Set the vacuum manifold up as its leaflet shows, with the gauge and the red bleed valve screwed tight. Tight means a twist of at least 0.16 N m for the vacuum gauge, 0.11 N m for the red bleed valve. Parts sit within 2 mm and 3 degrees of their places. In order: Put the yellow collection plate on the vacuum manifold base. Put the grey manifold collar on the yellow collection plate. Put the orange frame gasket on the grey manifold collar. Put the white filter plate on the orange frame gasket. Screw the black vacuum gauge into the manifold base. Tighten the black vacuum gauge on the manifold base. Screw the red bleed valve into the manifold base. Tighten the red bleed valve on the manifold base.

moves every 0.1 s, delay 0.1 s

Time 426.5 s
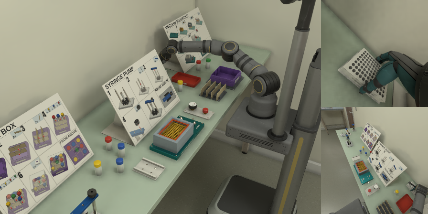C534 R491737690500600500417500555077t512493604i518582605m503583605e589686654

R500477500m500495500
R500469501
R501466501
R500474500
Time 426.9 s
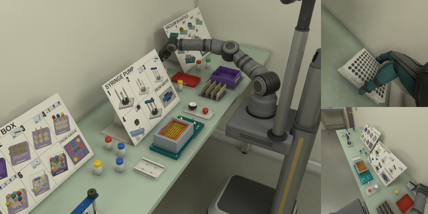C534 R491732690500600500417500555078t513492604i518581605m503582605e589685653

hold
hold
hold
hold
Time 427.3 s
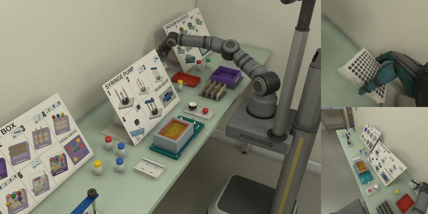C534 R491726690500600500417500555078t513492604i518581605m503582605e588683652

hold
R507491494
R513483487
R523472477500499499500
R530466470e537465503
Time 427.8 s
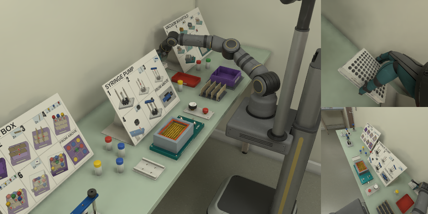C534 R492724688499600500417500555078t513492604i518581605m503582605e590681653

R536464464e543462500
R540465461e546462497
R543468458e547462492
R545473456e547464488
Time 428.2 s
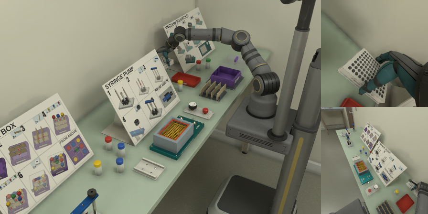C534 R502713679500600500416500555078t513492604i518581605m503582605e602670653

R546478455e548467484
R548483455500499498500e547470481
R548486455e547474480
R548488453e546479479
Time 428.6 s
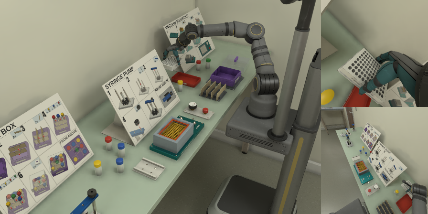C534 R516706665500600500416500555078t513492604i518581605m503582605e617659649

R545489451e543484480
R541490448
R532492443t500515503i499490501m501495500
R522495439499499499500
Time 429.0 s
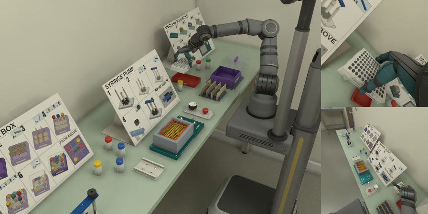C534 R530702651501600501416500554078t513492604i518581605m503582605e631653643

R510498436
R500501434499499498500
R492503434
R487504434
